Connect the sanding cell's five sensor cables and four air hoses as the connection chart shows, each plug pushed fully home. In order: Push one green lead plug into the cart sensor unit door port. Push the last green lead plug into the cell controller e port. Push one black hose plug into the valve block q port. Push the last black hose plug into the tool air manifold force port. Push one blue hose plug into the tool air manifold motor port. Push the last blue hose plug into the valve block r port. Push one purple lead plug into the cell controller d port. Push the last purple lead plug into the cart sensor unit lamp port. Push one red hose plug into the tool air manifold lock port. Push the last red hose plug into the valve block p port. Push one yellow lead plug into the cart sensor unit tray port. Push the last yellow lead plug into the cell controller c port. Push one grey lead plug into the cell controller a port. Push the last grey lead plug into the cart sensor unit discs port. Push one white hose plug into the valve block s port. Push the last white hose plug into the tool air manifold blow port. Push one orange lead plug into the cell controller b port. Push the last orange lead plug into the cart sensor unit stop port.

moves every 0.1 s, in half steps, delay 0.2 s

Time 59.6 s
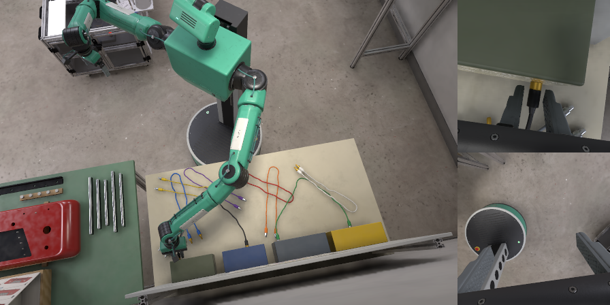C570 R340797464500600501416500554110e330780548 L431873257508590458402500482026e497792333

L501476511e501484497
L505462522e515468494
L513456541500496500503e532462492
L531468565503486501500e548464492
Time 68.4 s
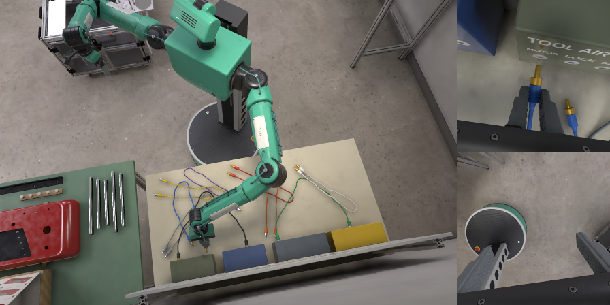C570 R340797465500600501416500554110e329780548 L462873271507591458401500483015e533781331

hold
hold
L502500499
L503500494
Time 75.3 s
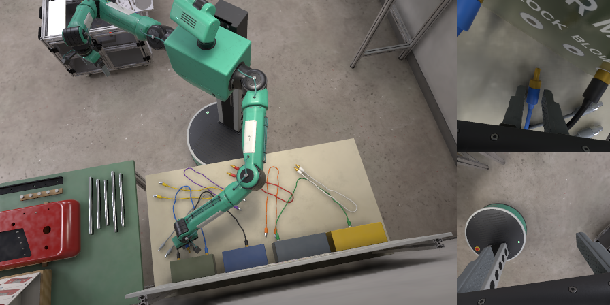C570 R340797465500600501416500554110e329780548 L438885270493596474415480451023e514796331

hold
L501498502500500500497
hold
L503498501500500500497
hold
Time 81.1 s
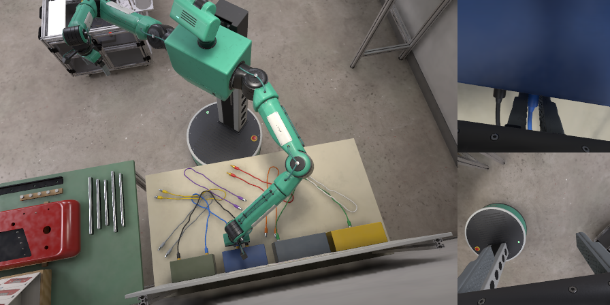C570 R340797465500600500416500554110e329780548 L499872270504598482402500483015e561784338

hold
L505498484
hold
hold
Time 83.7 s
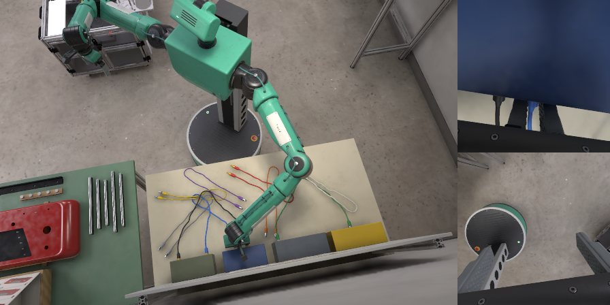C570 R340797465500600500416500554110e329781548 L499872269504598482402500483015e560784338

L502498492
L502498499496500500511
L500498500
hold
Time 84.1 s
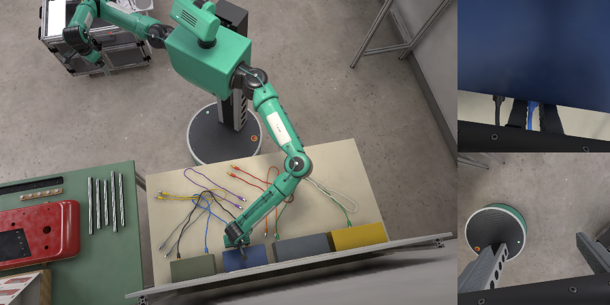C570 R340797465500600501416500554110e329781548 L499872269504598481402500483015e561784338

L502498504498500501500
L503496505
L499488507
L498476513
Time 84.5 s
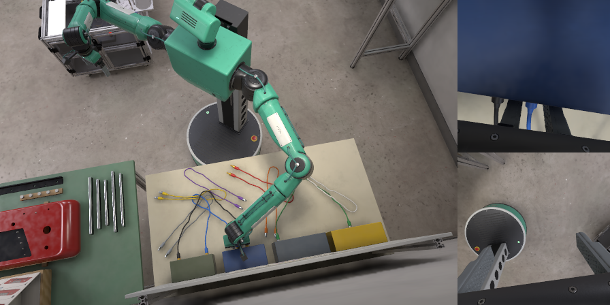C570 R340797465500600501416500554110e330780548 L499873269503598480402500482026e561784338

L497462524e514480508
L496452543498496501500e522474511
L496464571495478498500
L494482592491462496503
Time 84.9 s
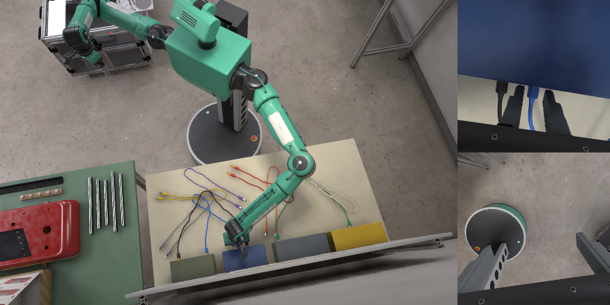C570 R340797464500600501416500554110e329781548 L498867273503598480402500482026e565780340

L495494603488454495500
L498498608488450495504
L500500612489450492500
L500502612491450491500e486498492
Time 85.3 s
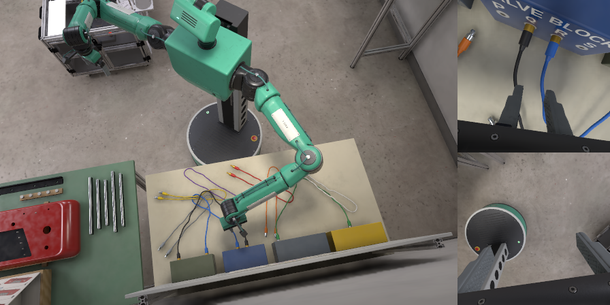C570 R340797465500600501416500554110e329781548 L497863293512596474411499455030e571779344

Re498504496 L502510606491450491500e473500485
L503522601492452490500
L506538586494456489500
L508546569495462491503
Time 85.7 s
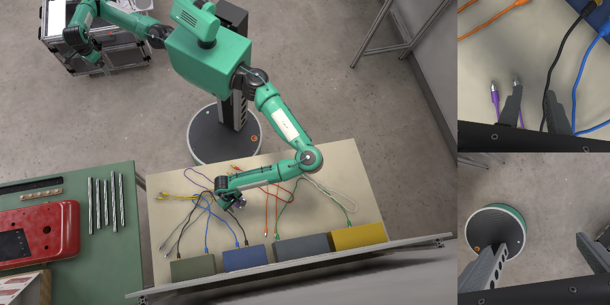C570 R340797465500600501416500554110e329781548 L498864317528592474434499425030e567780341

L508540548497478495500
L507528528501492497500
L504514511
hold
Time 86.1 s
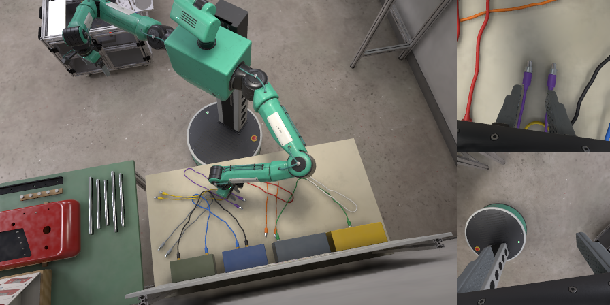C570 R340797465500600501416500554110e329781548 L499873330538590478452499412033e562785339

L501500502
hold
L503502501500500500491
L511522496501500502500
L520542491503500505500e512506505
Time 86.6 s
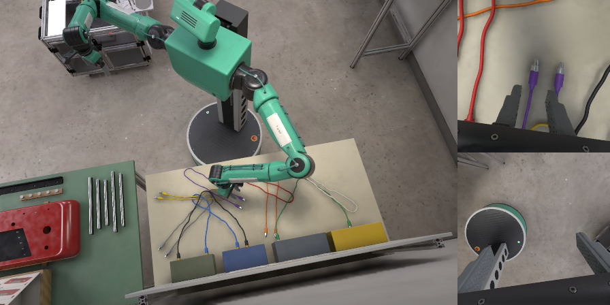C570 R340797465500600501416500554110e329781548 L499874331539590479452500412033e562785339

L524546489
L520540491
L514526497
L506510499
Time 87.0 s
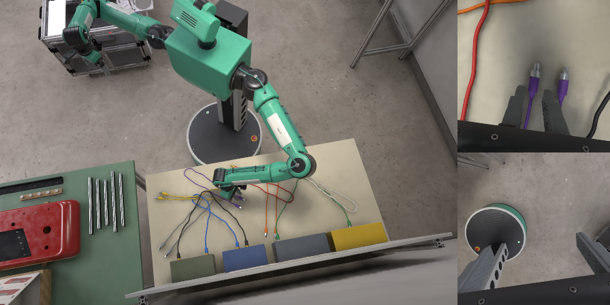C570 R340797465500600501416500554110e329781548 L503883328537591480452500412024e564788340

hold
hold
L503498501500500500476
hold
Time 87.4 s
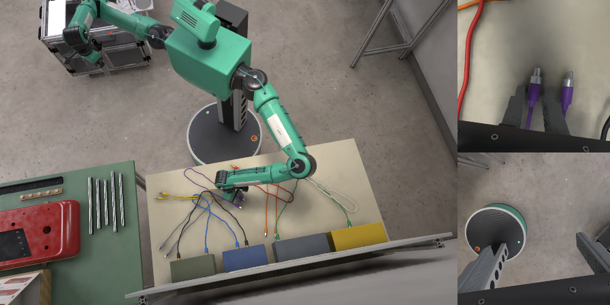C570 R340797465500600501416500554110e329781548 L504885328537591480452500412024e564788340

hold
hold
L501496502
L501486502
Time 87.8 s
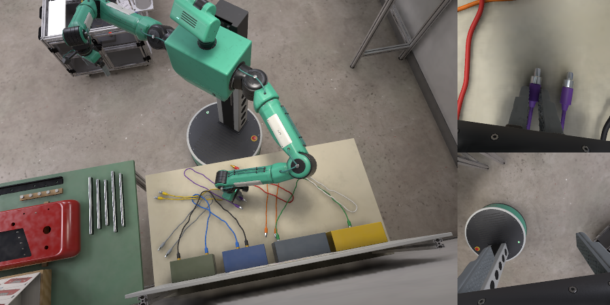C570 R340797465500600501416500554110e329781548 L504885328537591480452500412013e564788340

L503470501
L508448498500506500500
L516428491500512500500
L530420484500522500500e556470531
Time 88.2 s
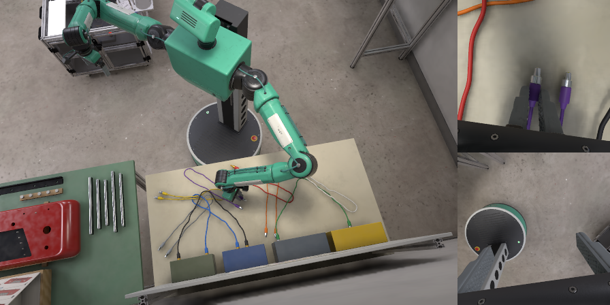C570 R340797465500600501416500554110e329781548 L504881328537591480452500412013e567786341

Re498504496 L542422477500530500500e567470543
L556434469499534498500e578482555
L568452462499536498500e582496567
L576468456497536499500
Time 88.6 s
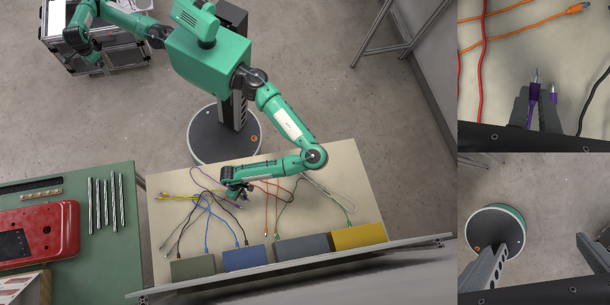C570 R340797465500600501416500554110e329781548 L511864324532591473436500423013e582781351

L580484454497534499500
L580496454499534498500
L579502452499536498500
L579508452500536500500
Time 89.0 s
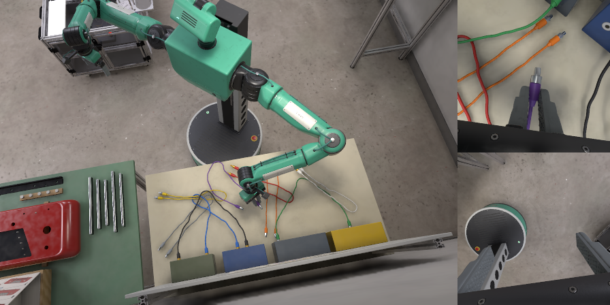C570 R340796465500600501416500554110e329781548 L528858314524591465418500443013e599783368

L578510450498534501500
L572514449497534499500
L563520449497532499500
L549526448500524500500
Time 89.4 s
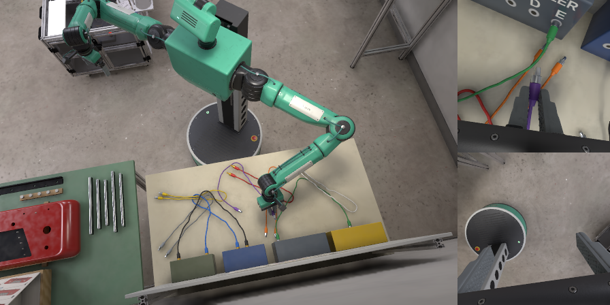C570 R340797465500600501416500554110e329781548 L545861302513591460406499467013e608786381

L540530448500516500500
L526534456
L516534466497502499500
L507524480
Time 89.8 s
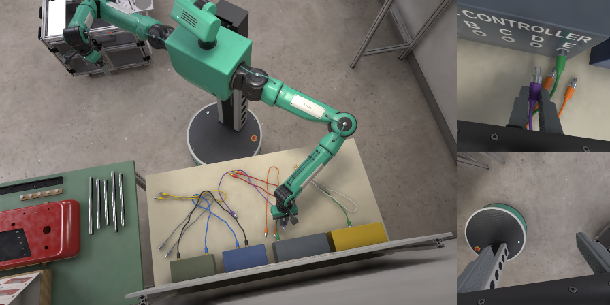C570 R340797465500600501416500554110e329781548 L555868291507591459402500483013e607785379

L504512491
L501504497500500500500
hold
hold
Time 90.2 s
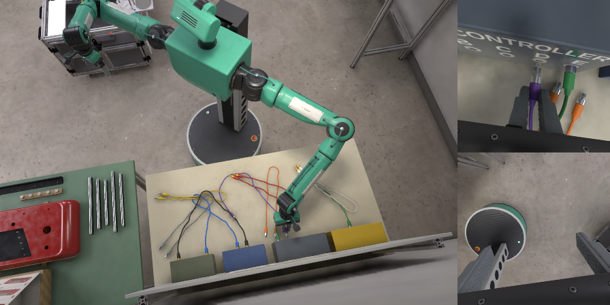C570 R340796465500600501416500554110e329781548 L556873286507590458401500483013e605785376

hold
hold
hold
hold
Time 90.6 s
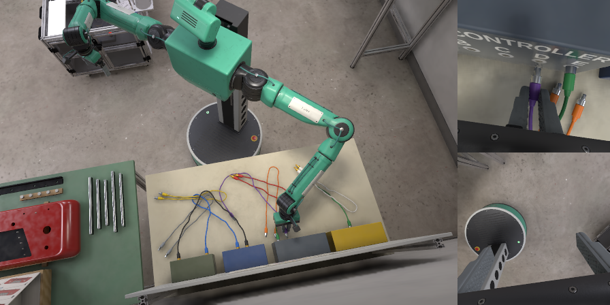C570 R340797465500600501416500554110e329781548 L556873286507590458401500483013e605785376

hold
hold
hold
hold
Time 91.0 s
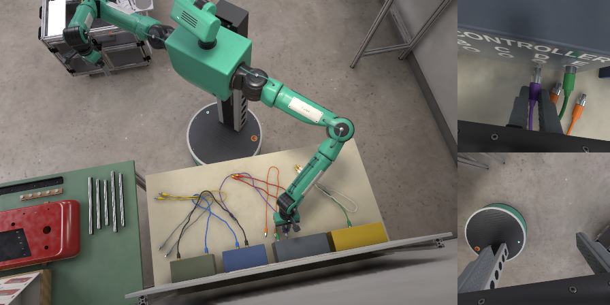C570 R340797465500600501416500554110e329781548 L556873286507590458401500483013e605785376

hold
hold
hold
hold
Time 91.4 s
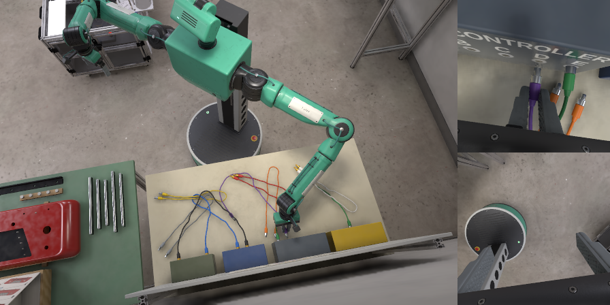C570 R340797465500600501416500554110e329781548 L556873286507590458401500483013e605785376

hold
hold
hold
hold
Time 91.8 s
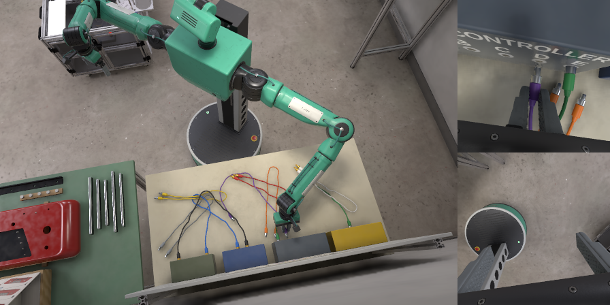C570 R340797465500600501416500554110e329781548 L556873286507590458401500483013e605785376

hold
hold
hold
hold
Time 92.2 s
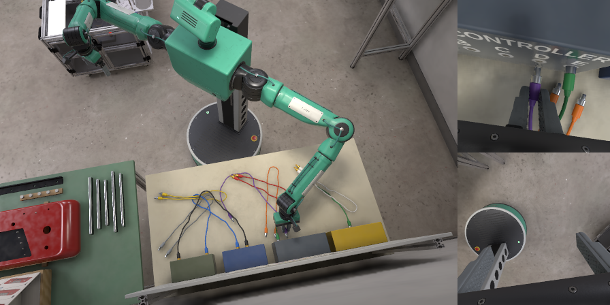C570 R340797465500600501416500554110e329781548 L556873286507590458401500483013e605785376

hold
hold
hold
L501498497
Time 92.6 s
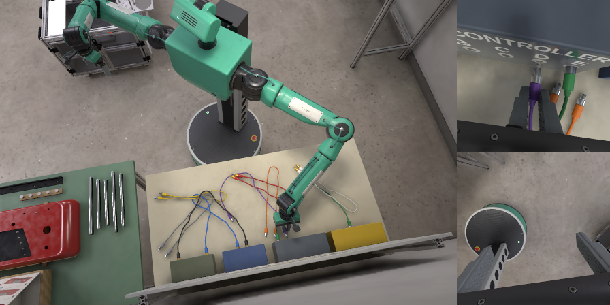C570 R340797465500600501416500554110e329781548 L556873286507590458401500483013e605785376

L502496492
L503496494
L501498497
L500498496
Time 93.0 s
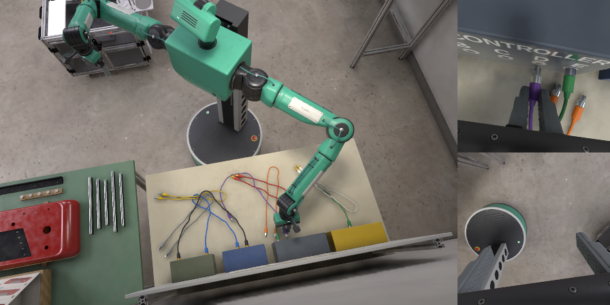C570 R340797465500600501416500554110e329781548 L557873285507590458401500483013e605785375

L502498492
L501498490
L503498489
L504498486
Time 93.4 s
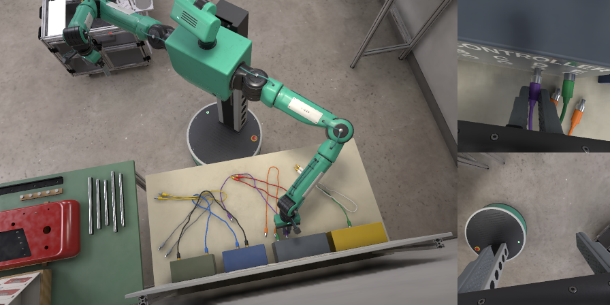C570 R340797465500600501416500554110e329781548 L557873283507591458401500483013e604785374

L504498486
L505498484
L506498481
L505498479
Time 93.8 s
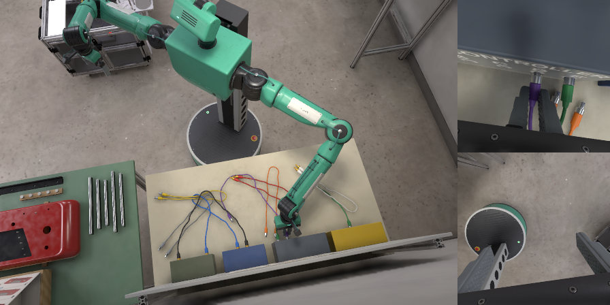C570 R340797465500600500416500554110e329781548 L557873282507591459401500483013e603785373

hold
hold
hold
hold
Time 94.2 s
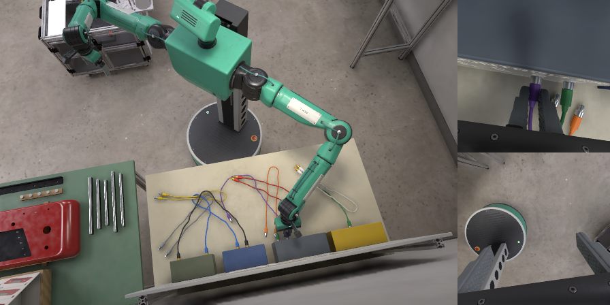C570 R340797465500600500416500554110e329781548 L557872281507591460401500483013e602785372

hold
hold
hold
hold
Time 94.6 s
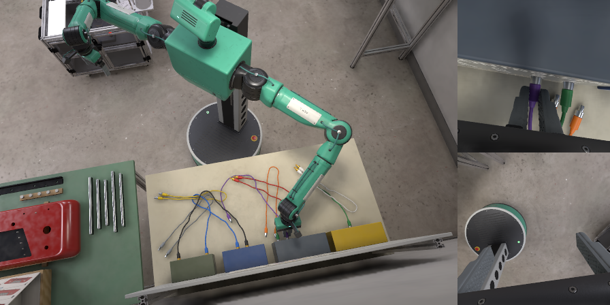C570 R340797465500600500416500554110e329781548 L557872281507591460401500483013e602785372

hold
hold
hold
hold
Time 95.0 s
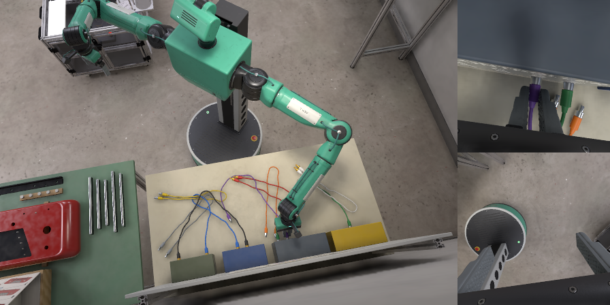C570 R340797465500600500416500554110e329781548 L557872281507591460401500483013e602785372

hold
hold
hold
hold
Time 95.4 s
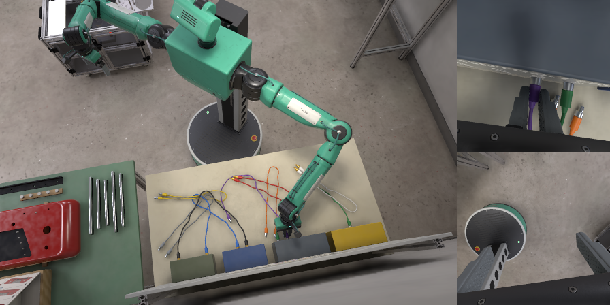C570 R340797465500600500416500554110e329781548 L557872281507591459401500483013e602785372

hold
hold
hold
hold
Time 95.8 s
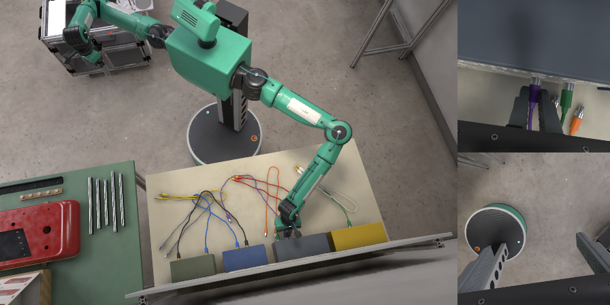C570 R340797465500600500416500554110e329781548 L557872281507591459401500483013e602785372

hold
hold
hold
hold
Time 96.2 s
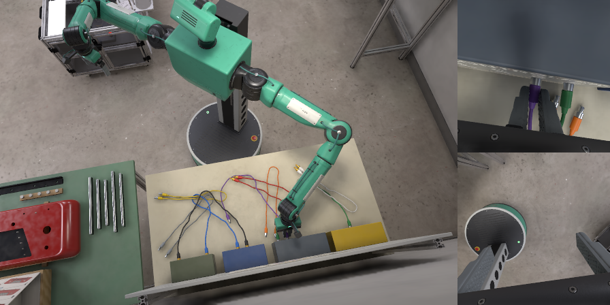C570 R340797465500600501416500554110e329781548 L557872280507591459402500483013e602785372

hold
hold
hold
hold
